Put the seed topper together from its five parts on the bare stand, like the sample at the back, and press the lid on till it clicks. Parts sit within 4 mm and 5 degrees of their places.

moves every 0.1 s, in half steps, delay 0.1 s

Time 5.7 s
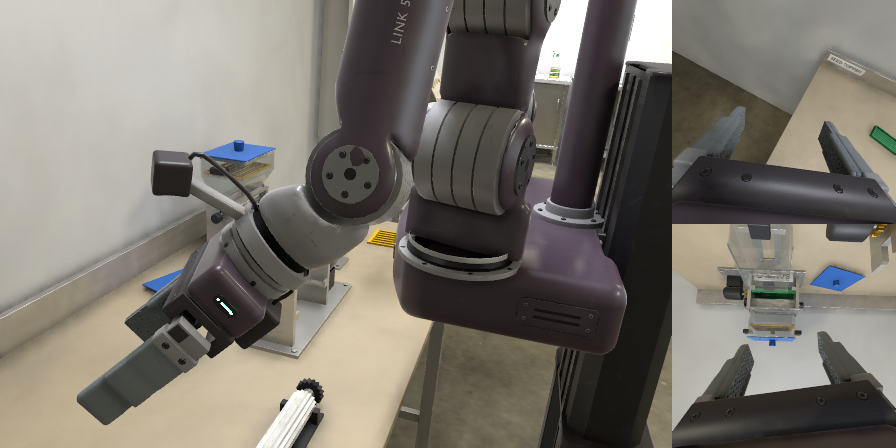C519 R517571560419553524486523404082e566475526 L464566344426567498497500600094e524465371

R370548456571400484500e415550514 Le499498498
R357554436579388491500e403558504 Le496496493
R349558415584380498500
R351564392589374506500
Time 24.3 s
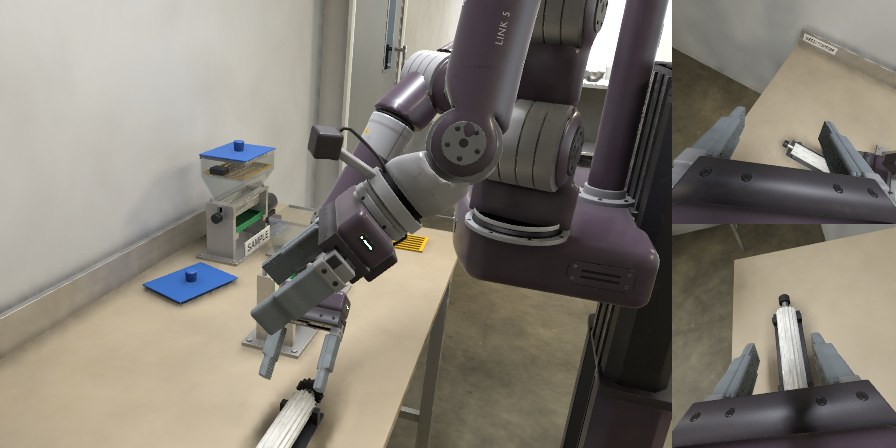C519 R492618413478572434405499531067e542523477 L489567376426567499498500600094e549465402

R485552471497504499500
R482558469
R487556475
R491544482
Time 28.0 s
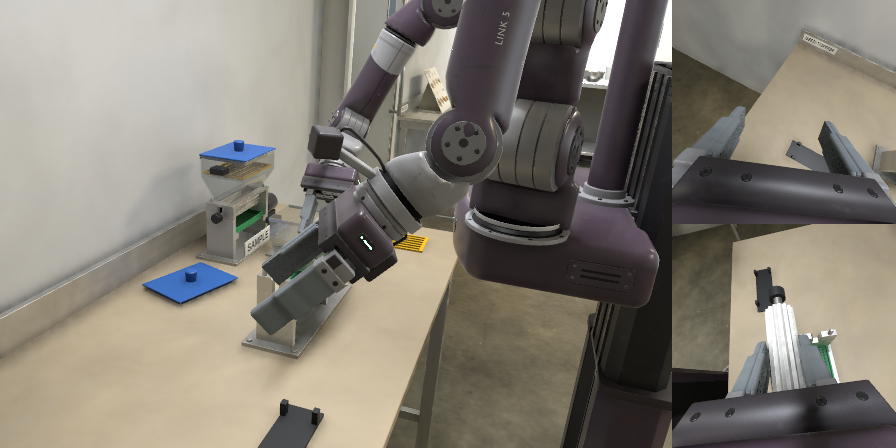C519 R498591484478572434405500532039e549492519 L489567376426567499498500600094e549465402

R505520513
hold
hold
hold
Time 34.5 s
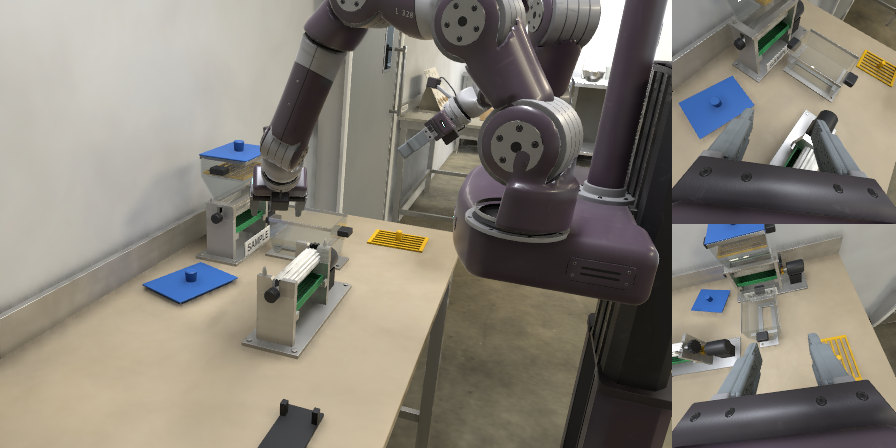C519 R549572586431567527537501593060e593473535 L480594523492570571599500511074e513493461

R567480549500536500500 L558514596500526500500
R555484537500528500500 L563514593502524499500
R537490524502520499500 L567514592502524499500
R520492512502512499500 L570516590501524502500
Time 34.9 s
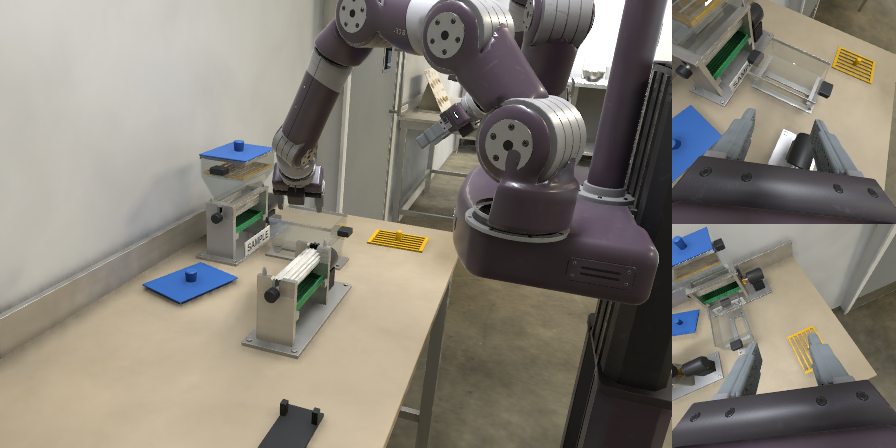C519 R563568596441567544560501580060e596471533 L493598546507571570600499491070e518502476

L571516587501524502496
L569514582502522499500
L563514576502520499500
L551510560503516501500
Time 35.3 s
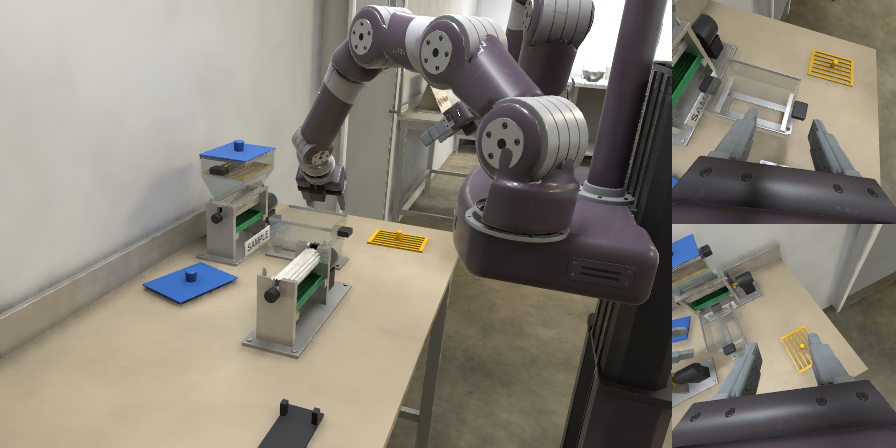C519 R565567598442567547563500578060e596470533 L506602562517571568597500476066e522508485

L536506540503512501500
L519500520
L507498505
hold
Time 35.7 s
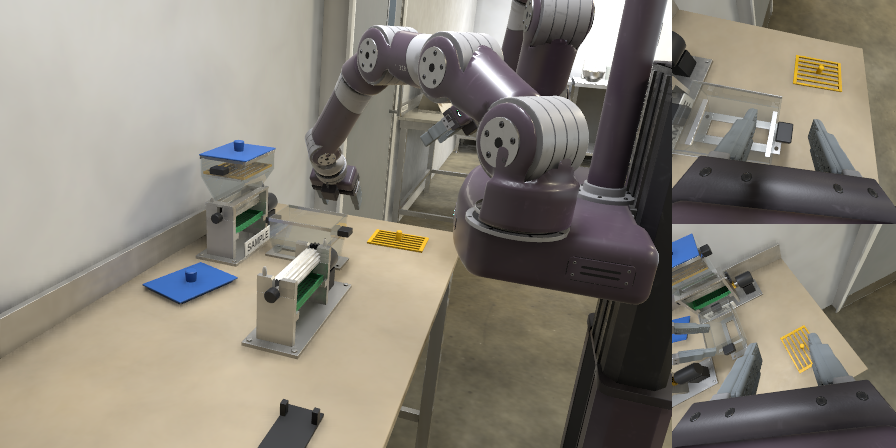C519 R565567598442567547563500578060e596470533 L513604572523571567594500467066e525514490

L501498497500500500500
hold
hold
hold
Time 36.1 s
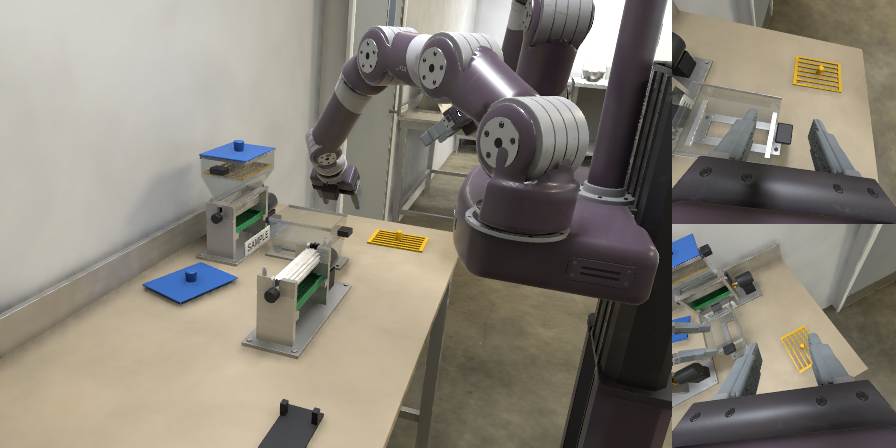C519 R565567598442567547563500578060e596470533 L513604572523571567594500467066e525514490

hold
R502498495
R501498493 L503496496
hold
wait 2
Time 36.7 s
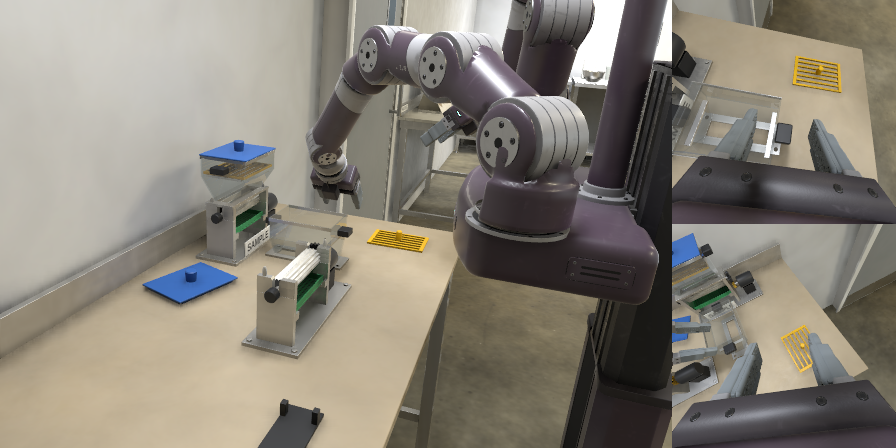C519 R565567597442567547563500578060e596470532 L513604572523571567594500467066e525514490

L507516505
L514536511499500498500
L518554513
L514560513500502500500
L508556507500502500500
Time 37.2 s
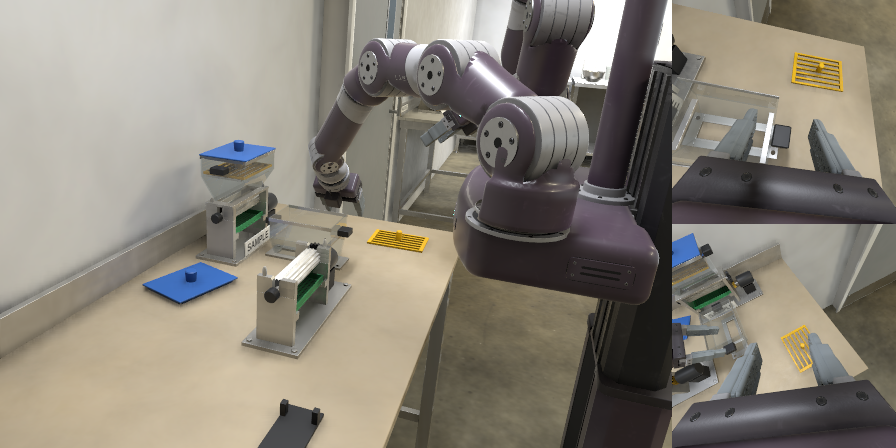C519 R565567597442567547563500578060e596470533 L516613574524571566594499467066e526524493

L503546501500500500500
L501540497
R503498496 L501534497
L502518499
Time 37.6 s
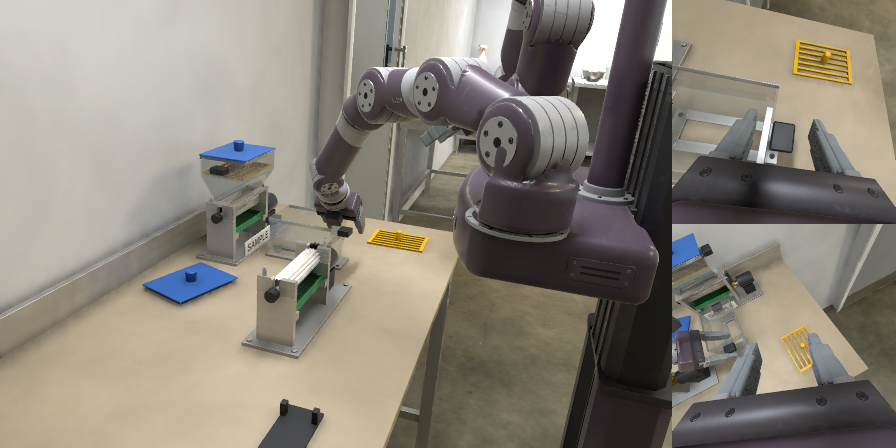C519 R565567597442567547563500578060e596470532 L517622575525571566594498466066e526531493

hold
L501498497
L501498497500500500460
L501498497500500500460
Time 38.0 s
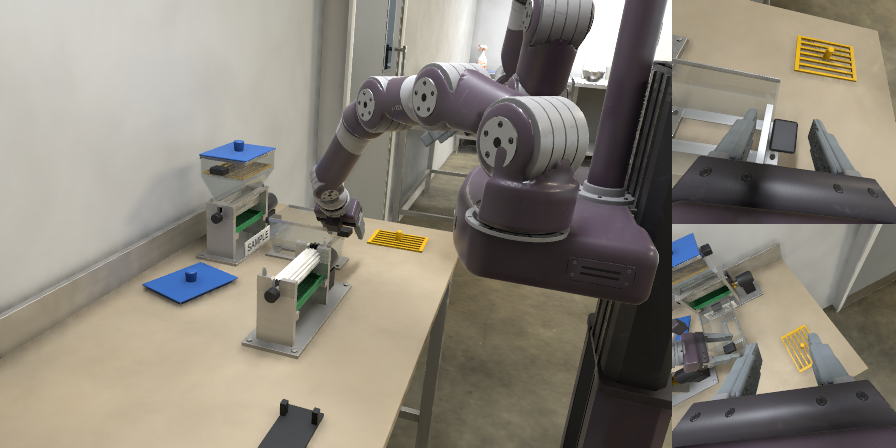C519 R565567597442567547563500578060e596470533 L517624575524571566594499466066e526534493

L501498497500500500460
L501498497500500500490
L501498497500500500490
L501498497500500500490
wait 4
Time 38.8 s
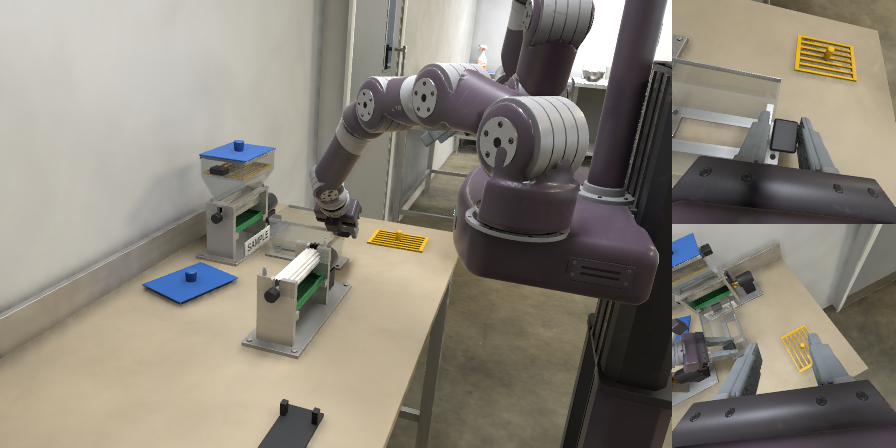C519 R565567597442567547563500578060e596470533 L516624575524571566594498467036e526534493

L501472497
L503444496
L504412495501496502500
L512396489499492503500
L524390486496482502500
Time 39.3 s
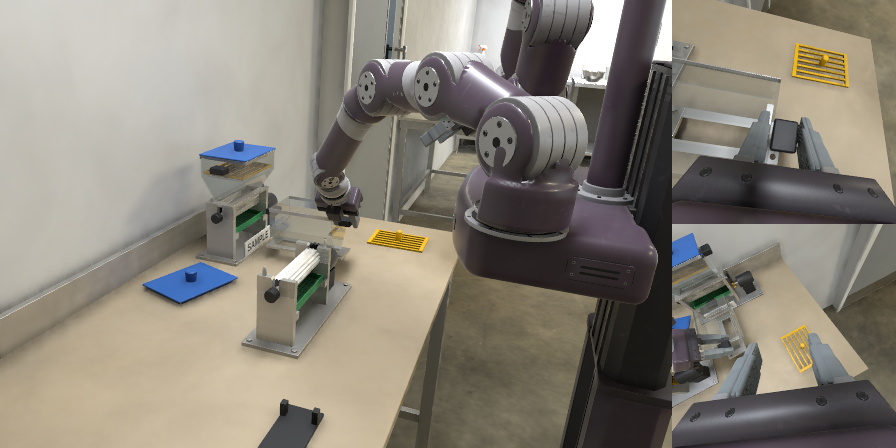C519 R565567597442567547563500578060e596470533 L517613574523572566595497470036e528518492

L536402477494474501500
L536418470493468499500
L527430466491466500500
L516438461491466500500
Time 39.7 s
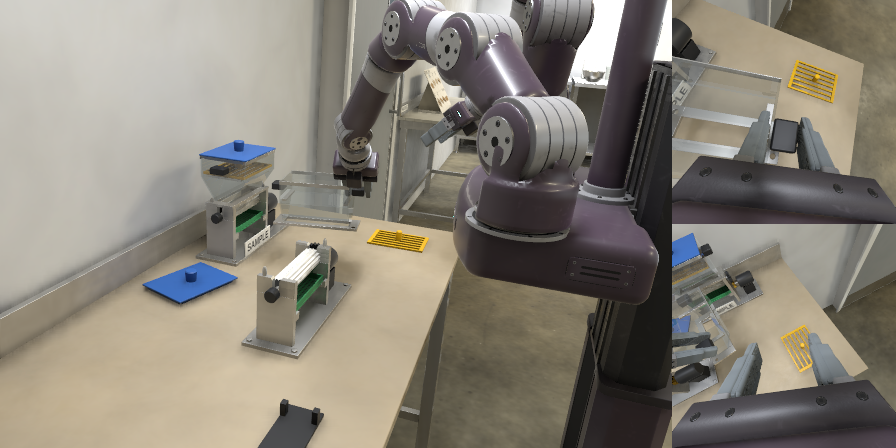C519 R565567597442567547563500578060e596470533 L522596571511575565599496488036e535501489

L506444459493464499500
L495448455493464499500
L487454453494462501500
L477458451496462502500
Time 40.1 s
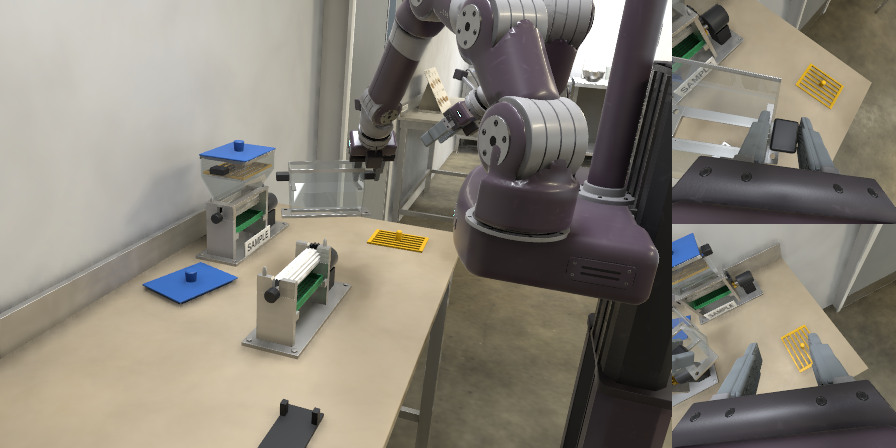C519 R565567597442567547563500578060e596470533 L523583561493579561598495518036e544485480

L471462447497462504500
L466466446497464504500
L465470444497462504500
L462476443498462505500
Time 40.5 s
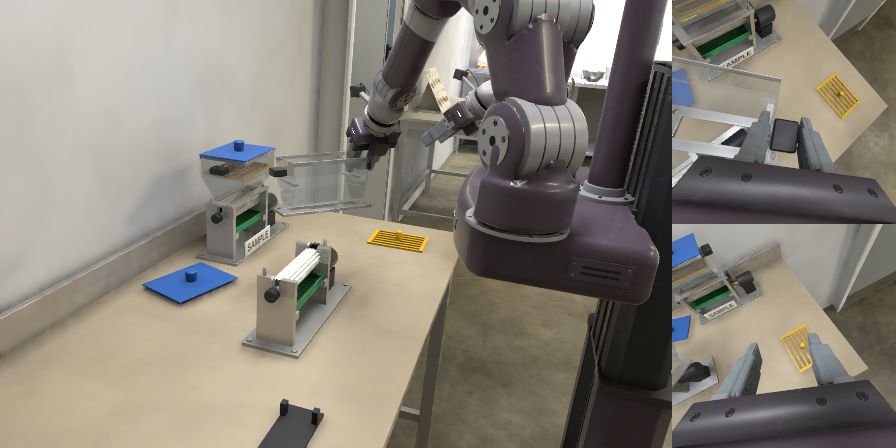C519 R565567597442567547563500578060e596470533 L518577552478580555591496542036e547481474

L459480442499462507500
L460486439499462507500
L465490439501462506500
L467494440502460508500
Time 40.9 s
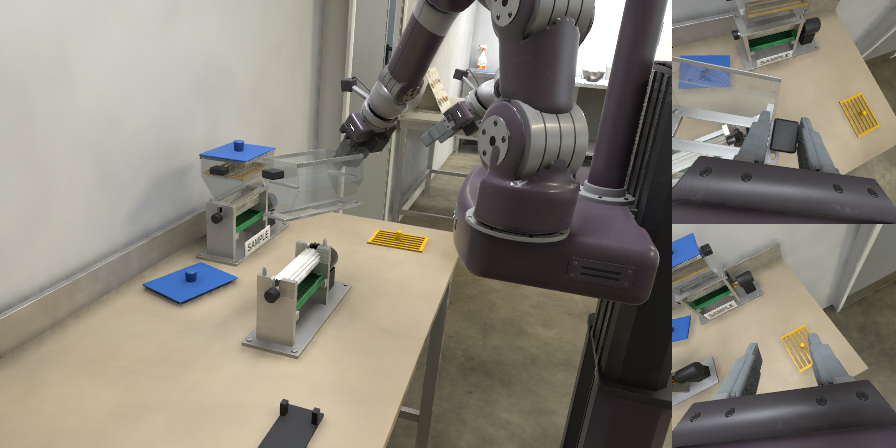C519 R565567597442567547563500578060e596470533 L510574540462580546576498565036e550480465

L474498439503460510500
L483504439504462512500
L490508440504464512500
L498512443504464512500
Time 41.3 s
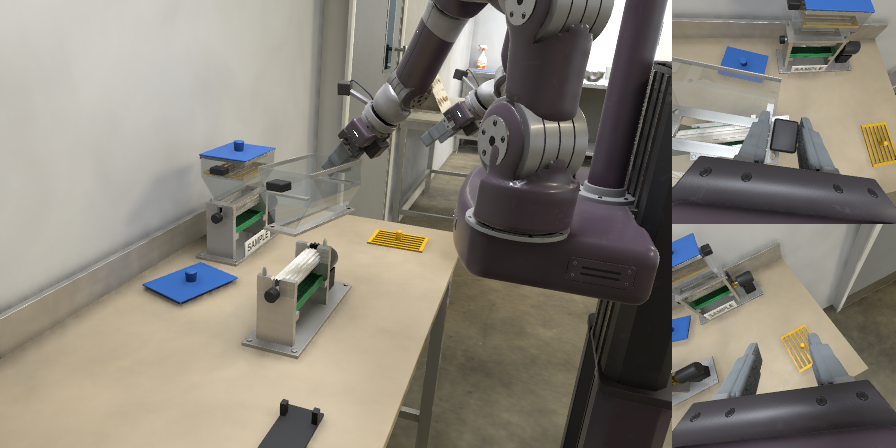C519 R565567597442567547563500578060e596470533 L505574528446576535554500584036e553482460

L502516447505466511500
L503526462505476509500
L502530477501488506500
L501520488497496504500
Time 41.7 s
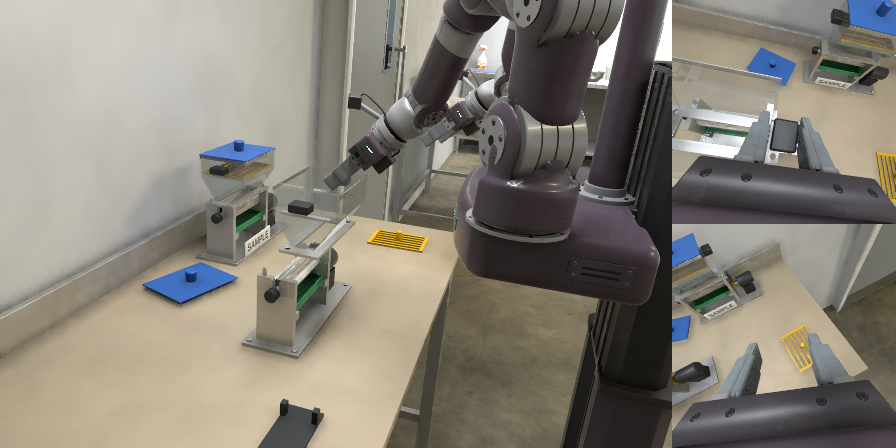C519 R565567597442567547563500578060e596470533 L505578519434571525534499594036e556487458

hold
L500498496
L500498496
L496498497496500502500
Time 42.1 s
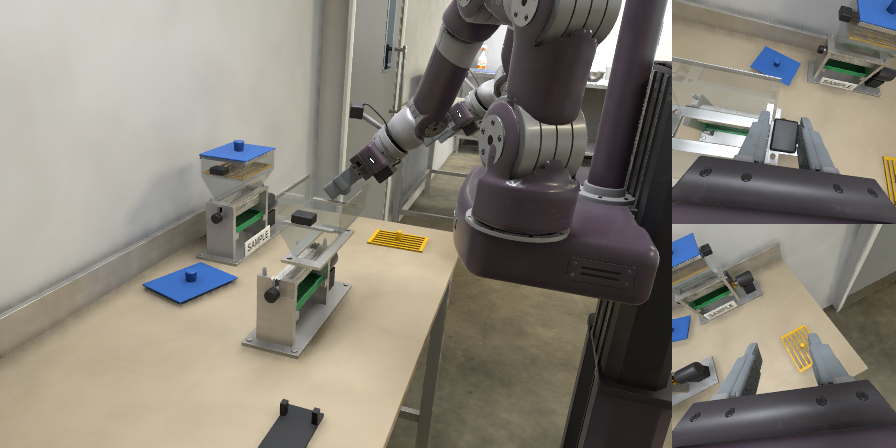C519 R565567597442567547563500578060e596470533 L505581517433571523532499595036e556489459

L479500504496500500500
L461502511
L449504515496500500500
L450506512496500500500
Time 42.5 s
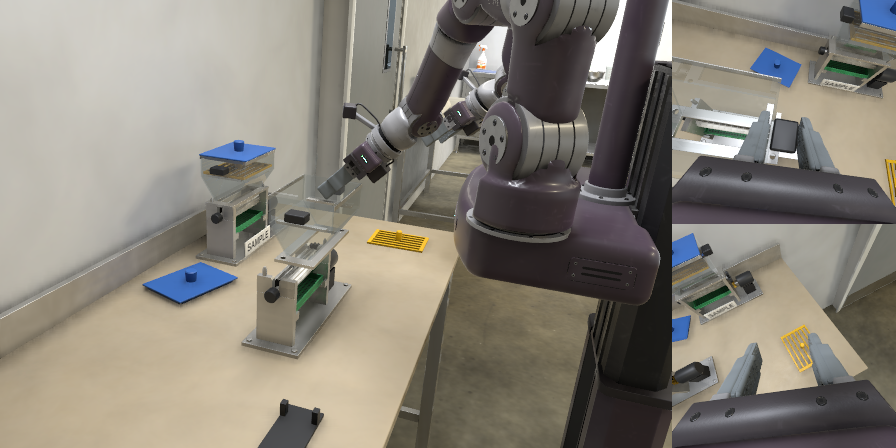C519 R565567597442567547563500578060e596470533 L501582519433571523532500595036e553489461

L468510507
L488514499
L502516495498498501500
L503514496
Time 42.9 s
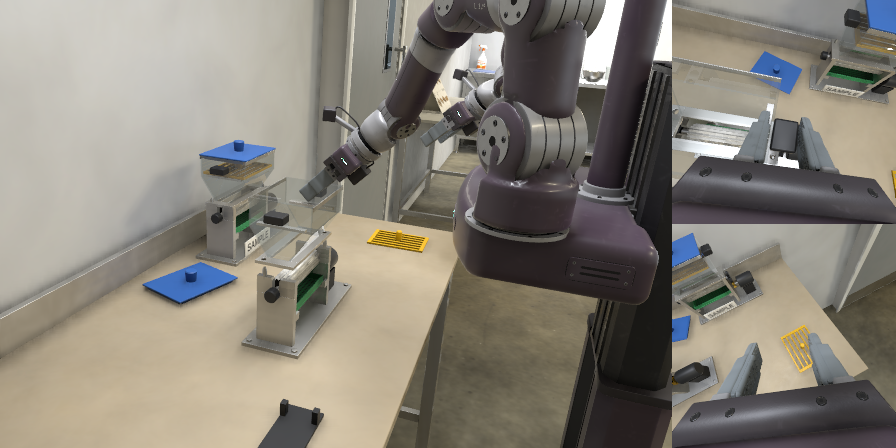C519 R565567597442567547563500578060e596470533 L494585521434572522532501595036e549492464

L501514497
L501514497
L500514496
L500514496
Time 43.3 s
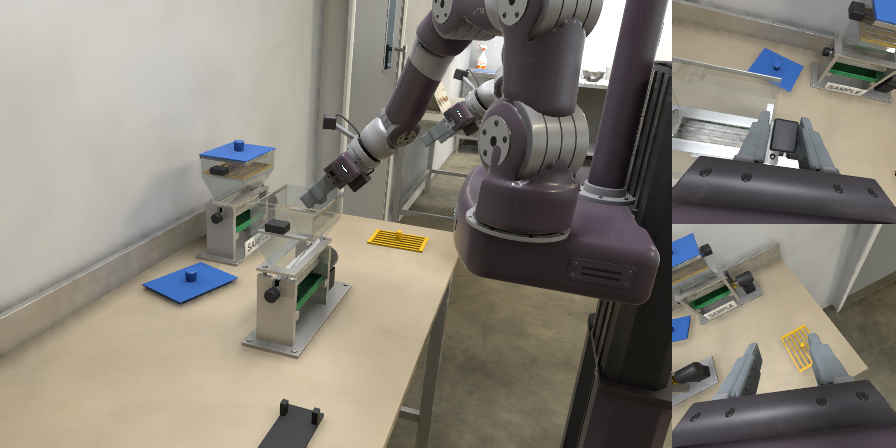C519 R565567597442567547563500578060e596470533 L494589521434572522532501595036e549495465

L500508496
hold
hold
L501498497498500501500
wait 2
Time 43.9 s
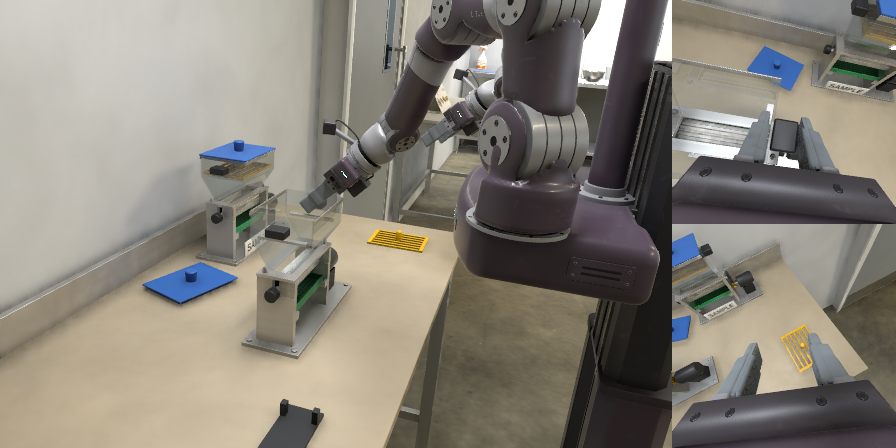C519 R565567597442567547563500578060e596470533 L494590521434572522532501595036e549496466

hold
L501496497
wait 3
L501496497498500501520
L501498497500500500500
hold
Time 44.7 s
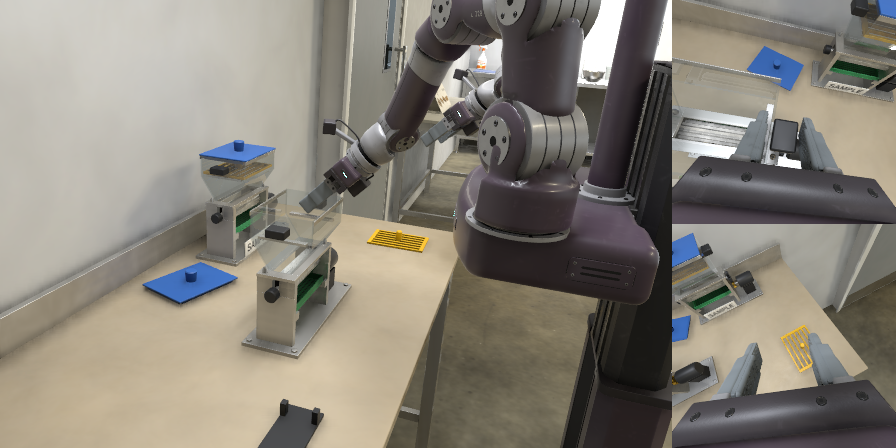C519 R565567597442567547563500578060e596470533 L494590521434572522532501595056e549496466

hold
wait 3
L498500496
L498500496498500501500
hold
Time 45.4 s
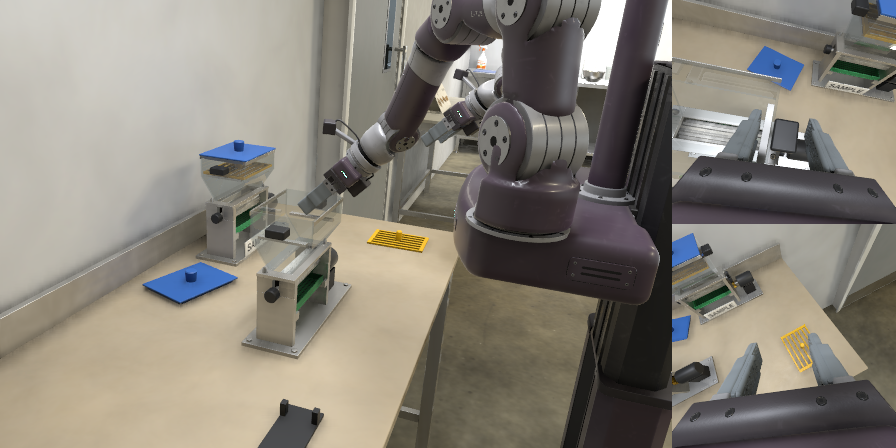C519 R565567597442567547563500578060e596470533 L494591521434572522532501595056e549496466

L502500499500500500500
hold
R499502498 L499494498
R497520504500498500500e502508535 L498476496e499498498
R495542512499494498497e502506530 L499454494e503466485
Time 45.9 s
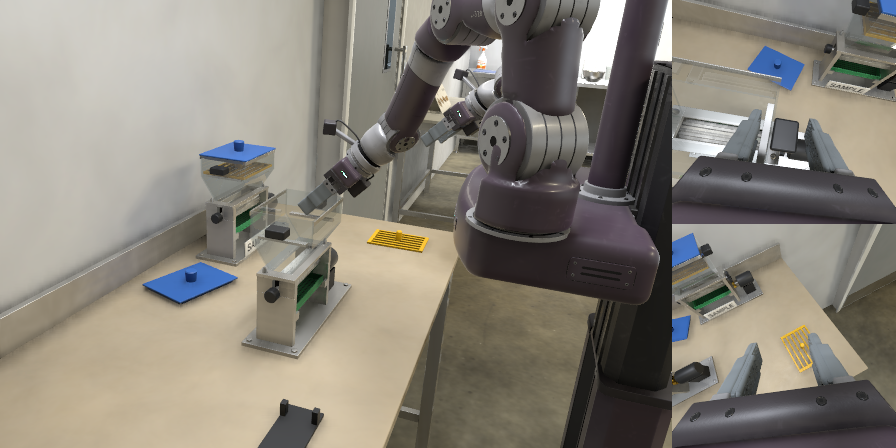C519 R565568597442567547563500578060e596470533 L494590521434572521532501595056e549496466

R491568522498492496500 L500428491e506444477
R489586528498490496500 L497414481496502497500e507434465
R489594528498488496500e499564599 L491428451491506491500e504462478
R489596528497490495496 L484456421486512487500
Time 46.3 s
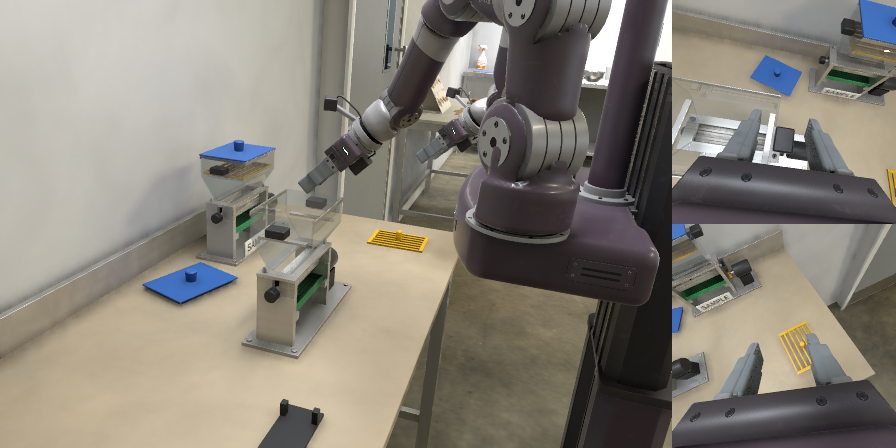C519 R563581602441569542558500581057e596480546 L494577520434572522533502594056e550486461

R488598529497490495500 L480480400486516485500
R488598529499490494500 L480494391487516484500
R489592528499490494500 L479498389490516485500
R491584527500492496497 L480498391494518488500
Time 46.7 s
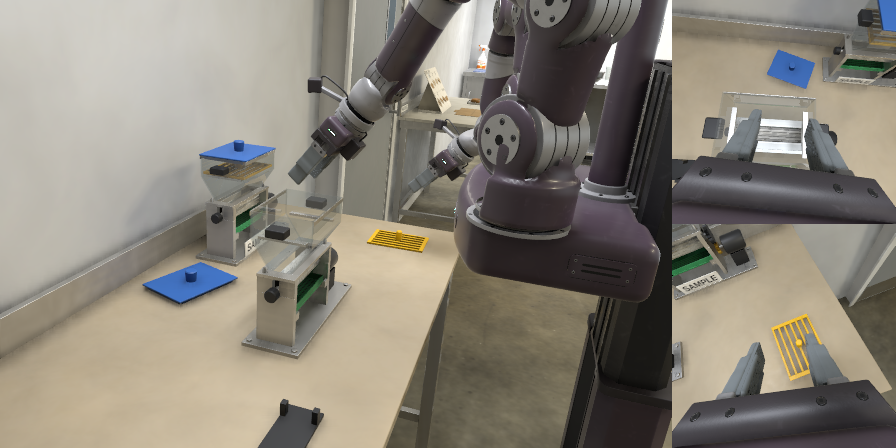C519 R560604609440572534550500586053e595500566 L490571499446581522544506590056e549473444

R495564521500494496500 L481498393497518490500
R497542513501496497500 L483498396500516491500
R500518504 L487500412501512493500
R500504500 L488500432501508497500
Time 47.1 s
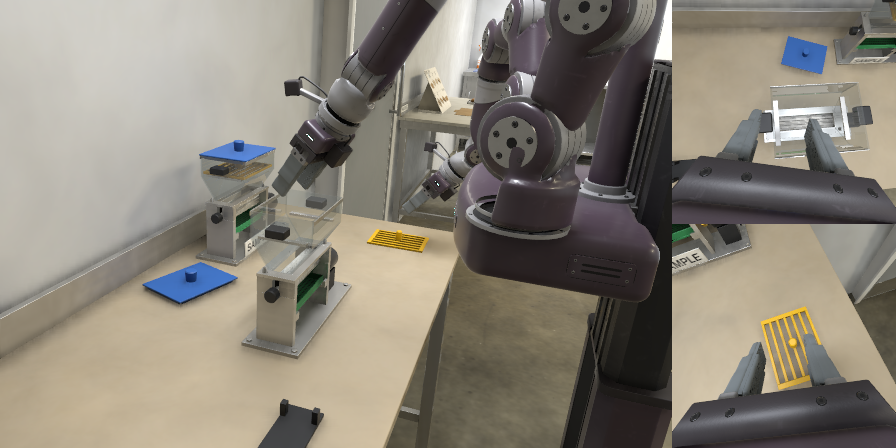C519 R559617613440574531546500589050e594509572 L487570478455585528556502583056e549468434

L490500445502506499500
L489498443504508500500
L483496423508510503500
L479496405511512508500
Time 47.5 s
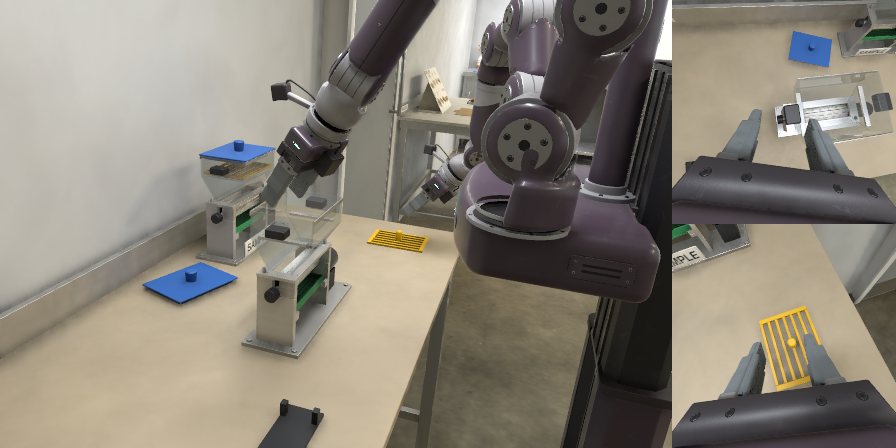C519 R559617613440574532546500589050e594510572 L484570466457584534561499579056e548466430

L478494395513510512500
L476492396513508516500
L476492400512506519500
L477494411512504519500
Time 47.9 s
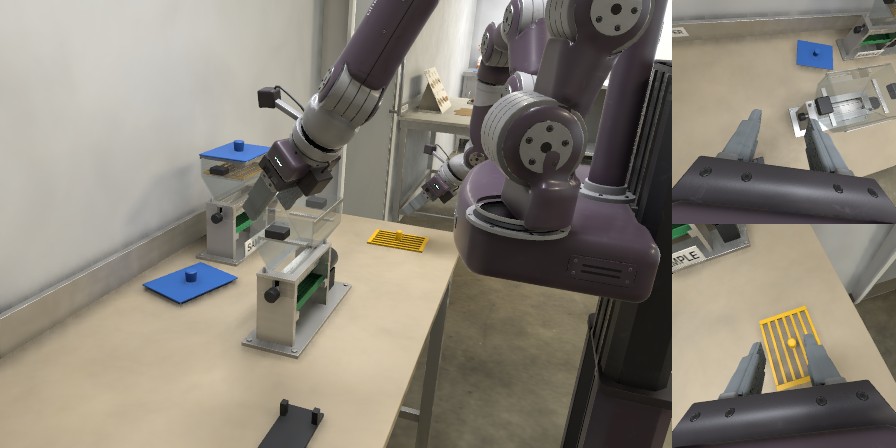C519 R559617613440574532546500589050e594510572 L480568446453576546567497574056e546468422

L482496430508502516500
L487496453505502513500
L494498476
hold
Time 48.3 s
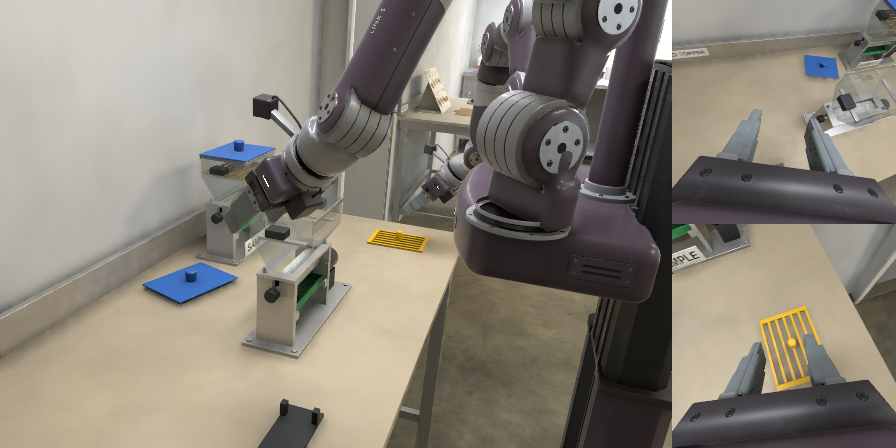C519 R559617613440574532547500589050e594509572 L477567433446567551569500573056e543470416

L499500498
hold
hold
hold
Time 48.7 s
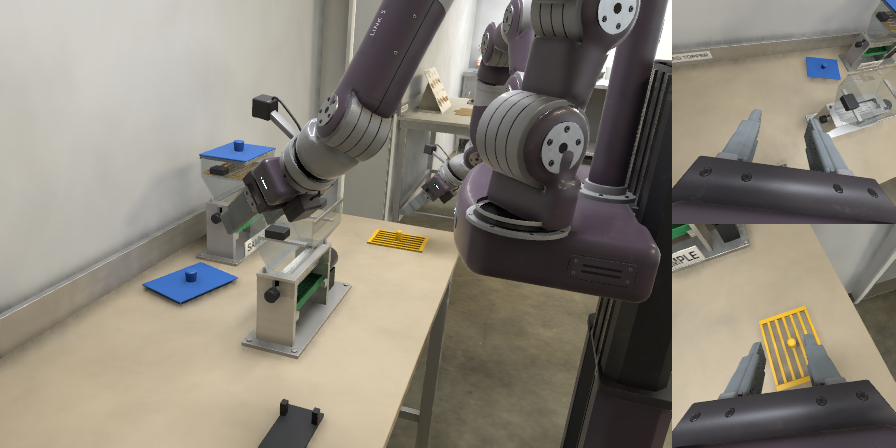C519 R559617613440574532547500589050e594509572 L476568433446567551569500573056e543470416

hold
R500498500
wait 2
R499500498
R496516505
R492536511499500498500
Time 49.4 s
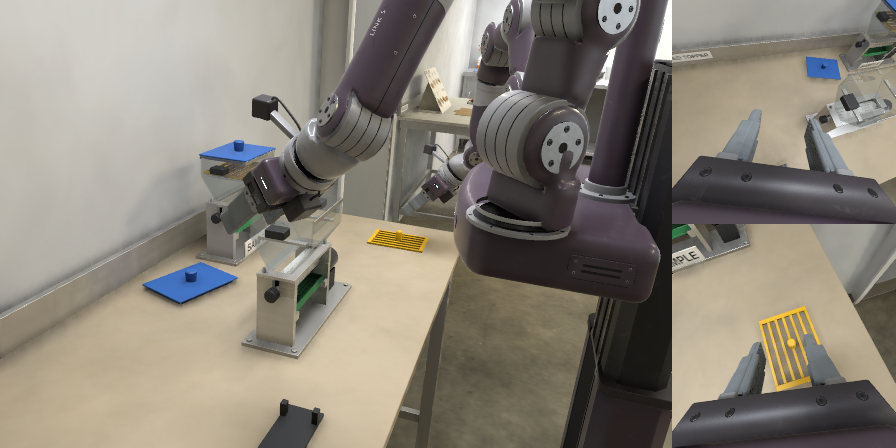C519 R558618614440574532547500588050e594511572 L477568433446567551569500573056e543470416

R489556514499502498500
R486564516
R486560512500502500500
R488546508
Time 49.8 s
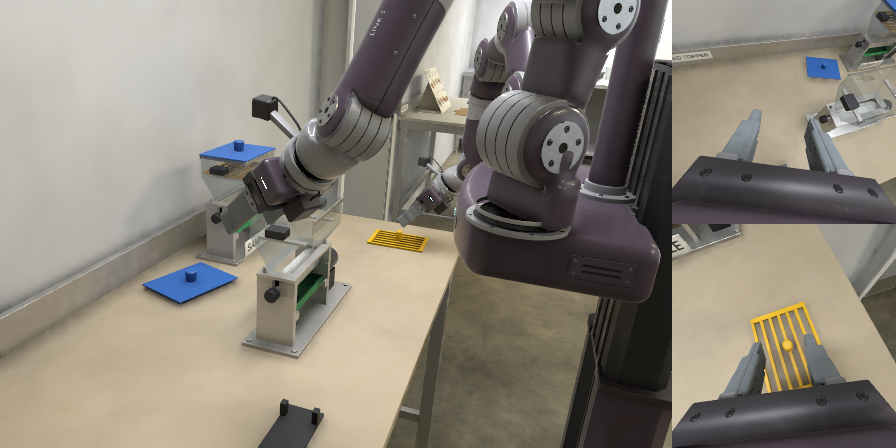C519 R556628617441574531547500588050e592520575 L477568433446567551569500573056e543470416

R489536505
R491528505
R496516500
hold
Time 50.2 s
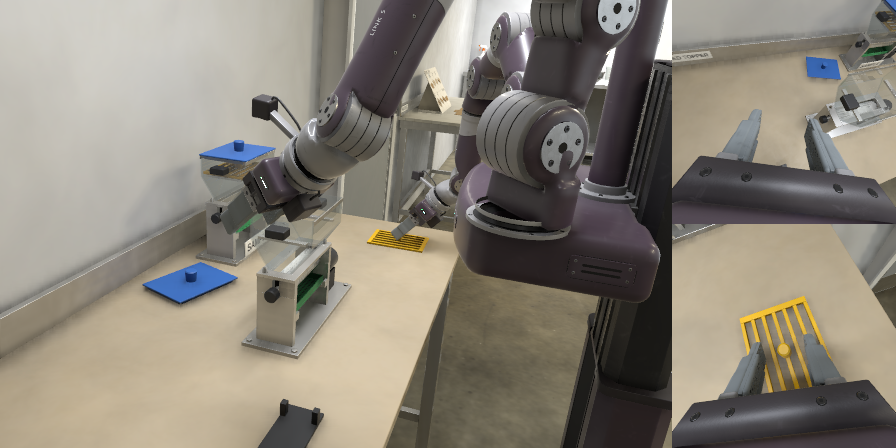C519 R553637619441574531547500588050e590529577 L476568433446567551569500573056e543470416

R501498497
R502496499500500500460
R502498499500500500460
R499498498500500500460
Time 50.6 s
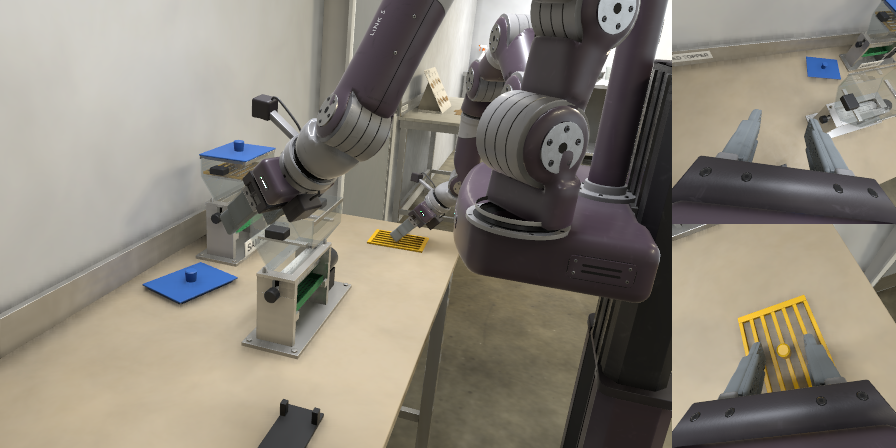C519 R553637619441574532547500588049e590529577 L476568433446567551569500573056e543470416

R499498498500500500483
hold
hold
R500474496
R495448489500498500500
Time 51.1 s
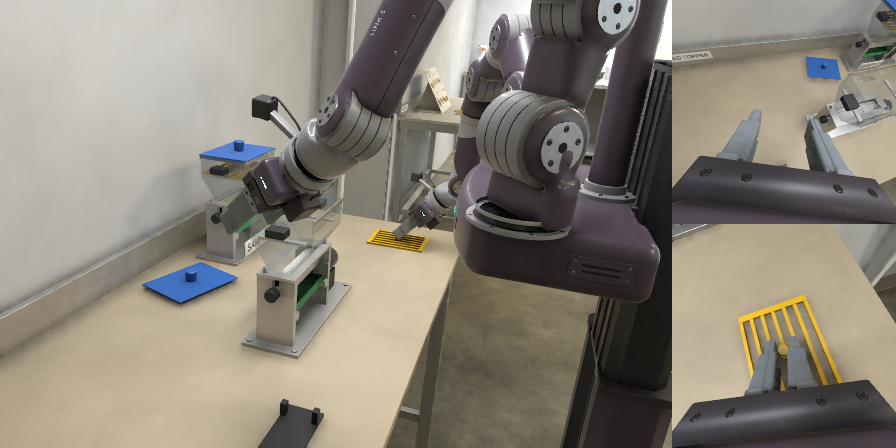C519 R553637619441574532547500588015e590529577 L476568433446567551569500573056e543470416

R480430465500486500500
R466426437500474500500
R456426419501468502500
R451428413499466503500
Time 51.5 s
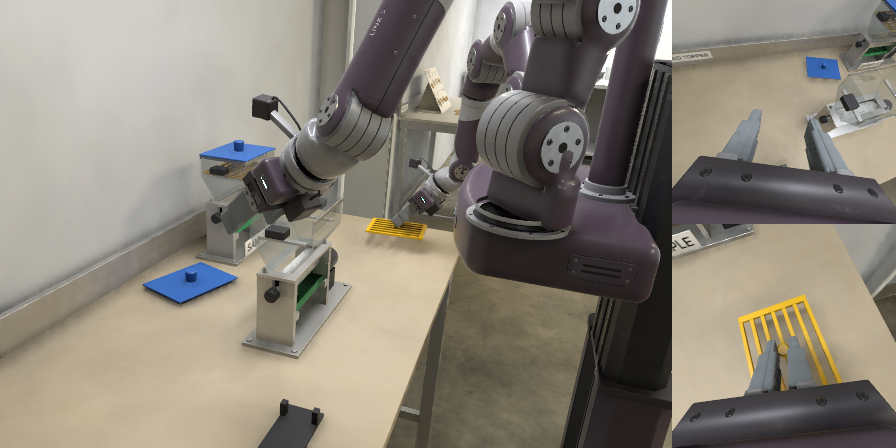C519 R550625612439575527540499592015e588517573 L477568433446567551568500573056e543470416

R450428411498466501500
R454428414498466501500
R454426414498466501500
R456422414499466503500
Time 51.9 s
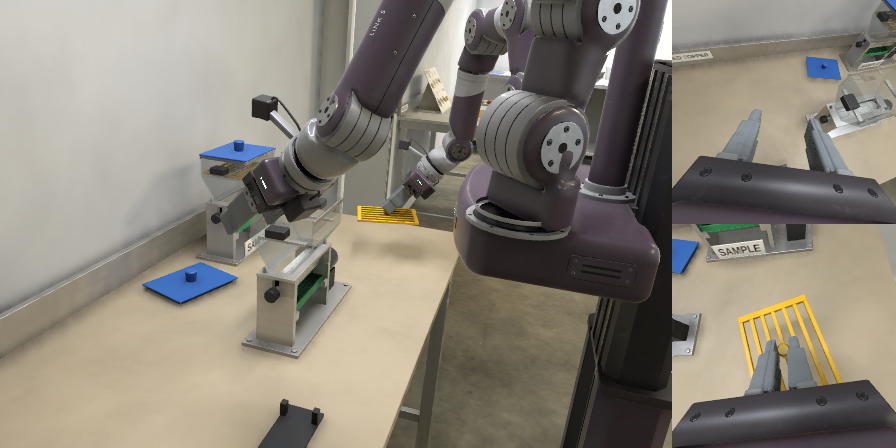C519 R539609592435575511515499599015e582498563 L476568433446567551568500573056e543470416

R456422414499466503500
R457422416498466501500
R456424417498464501500
R456424414498464501500
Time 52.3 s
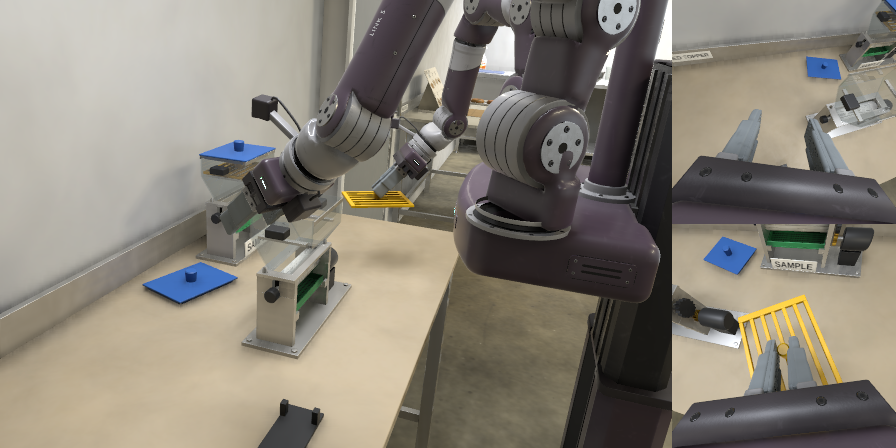C519 R530593575434575496492499600015e578484552 L476568433446567551568500573056e543470416

R456426414496466502500
R455428413496466502500
R455430411498464501500
R455434408498462501500
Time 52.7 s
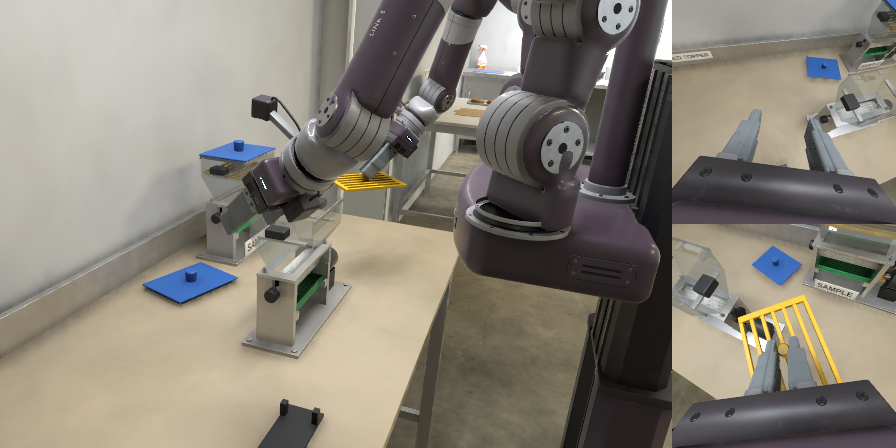C519 R520578557437575479468500595015e576473540 L476568433446567551568500573056e543470416

R455442406498462501500
R453450403498460501500
R452460401498460501500
R451470399496460502500
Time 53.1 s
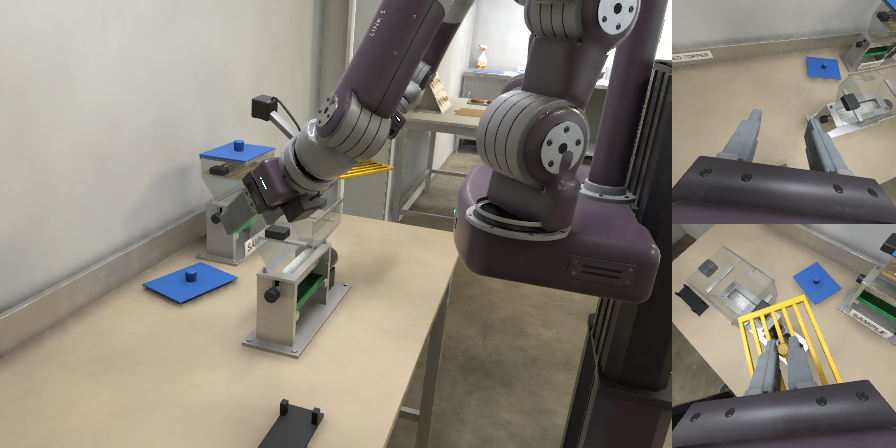C519 R512568540444575465447500585015e574468533 L476568432446567551568500573056e543470416

R451486399496460502500
R452502401499460503500
R455518406499460503500
R457526412498464501500
